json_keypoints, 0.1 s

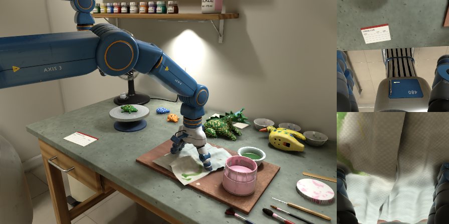R 608 -325 31, 0 1 -100, 19 98 1, 115, tips 0 -75 114, 15 72 117, -15 74 116. L 514 50 298, 0 0 -100, 0 -100 0, 115, tips 0 72 116, 15 -71 117, -15 -71 117. Camera -23 -741 491, 72 59 -37, 63 -78 -1
{"right": {"points": [607.3, -326.9, 150.9, 595.2, -391.5, 30.0, 620.3, -259.3, 31.8], "thumb": [0.0, -74.9, 113.6], "index": [15.4, 72.3, 117.1], "middle": [-14.8, 73.8, 116.1]}, "left": {"points": [514.0, 50.2, 418.0, 513.9, -17.1, 298.0, 513.9, 117.5, 298.0], "thumb": [0.0, 72.0, 115.6], "index": [15.2, -70.7, 117.3], "middle": [-15.2, -70.7, 117.3]}}

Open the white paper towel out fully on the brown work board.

{"right": {"points": [607.3, -325.2, 149.1, 595.6, -386.7, 28.5, 619.5, -261.5, 29.6], "thumb": [0.0, -70.9, 115.5], "index": [15.8, 72.1, 116.4], "middle": [-15.0, 70.6, 117.1]}, "left": {"points": [514.2, 50.3, 417.8, 514.2, -17.0, 297.8, 514.2, 117.6, 297.8]}}
